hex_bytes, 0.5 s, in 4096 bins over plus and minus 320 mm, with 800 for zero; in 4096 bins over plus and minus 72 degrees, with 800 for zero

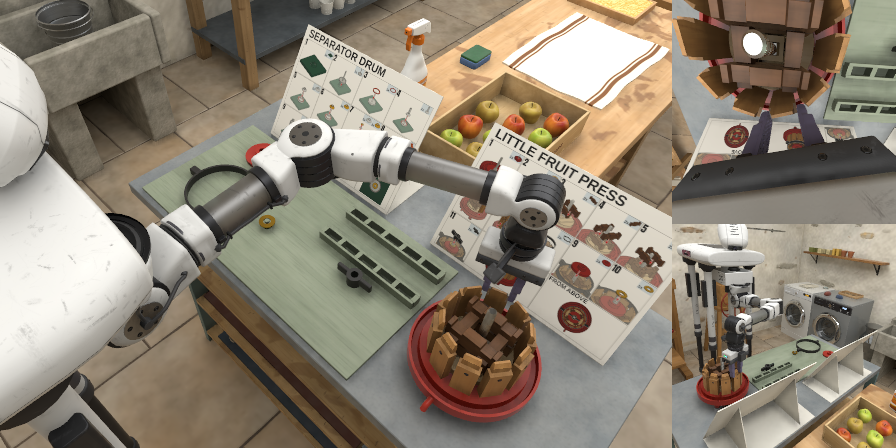R 305 774 525, 0 100 0, -88 0 47, 36. Base. Camera 931, 1 75 66, 100 -2 0

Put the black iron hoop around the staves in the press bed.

7ED99E73D8017FC765AC1800800800
